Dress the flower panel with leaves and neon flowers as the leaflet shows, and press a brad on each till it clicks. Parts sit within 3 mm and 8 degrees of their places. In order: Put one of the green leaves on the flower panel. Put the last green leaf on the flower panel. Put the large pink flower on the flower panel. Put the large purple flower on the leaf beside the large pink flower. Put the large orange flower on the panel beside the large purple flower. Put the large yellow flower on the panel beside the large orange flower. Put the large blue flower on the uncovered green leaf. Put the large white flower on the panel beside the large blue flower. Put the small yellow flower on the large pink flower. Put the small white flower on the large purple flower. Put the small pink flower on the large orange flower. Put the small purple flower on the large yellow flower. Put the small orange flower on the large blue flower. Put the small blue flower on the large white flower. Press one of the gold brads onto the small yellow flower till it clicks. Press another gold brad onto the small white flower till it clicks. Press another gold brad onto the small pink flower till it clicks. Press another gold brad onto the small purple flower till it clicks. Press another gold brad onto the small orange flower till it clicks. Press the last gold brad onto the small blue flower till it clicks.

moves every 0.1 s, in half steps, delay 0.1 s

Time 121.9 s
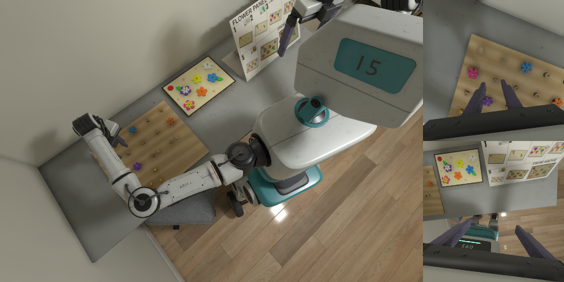C570 R567640384499600500590500543128e631608400 L393717315500600501533500594044e445662262

L441512449499484502500
L460518466499488502500
L479520483499492502500
L492514494
hold
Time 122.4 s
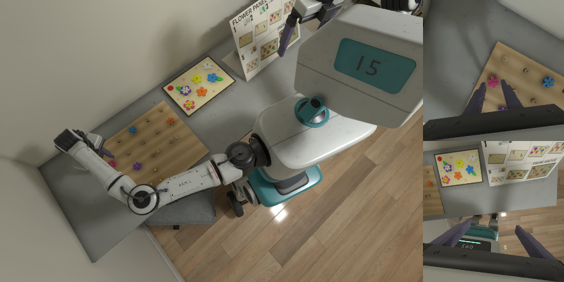C570 R567640384499600500590500543128e631608399 L384721307500600500524500597044e445663264

L500500500
L500500500
hold
hold
L500514500
L500526500
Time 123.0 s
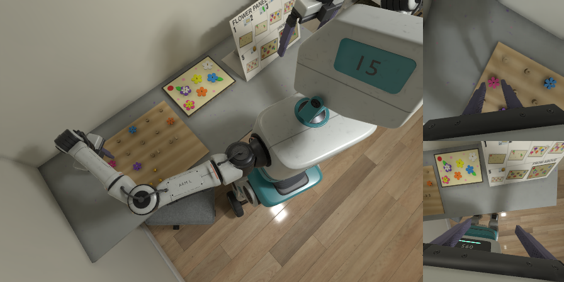C570 R567640384499600500590500543128e631608400 L384721307499600500524500597044e445663264

L500526500
L502518501
L502510501
L500504500
hold
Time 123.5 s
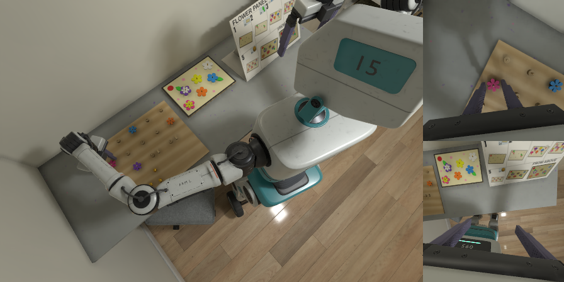C570 R567640384499600500590500543128e631608400 L384726307499600500524500597044e445663263

hold
L500500500500500500481
hold
hold
hold
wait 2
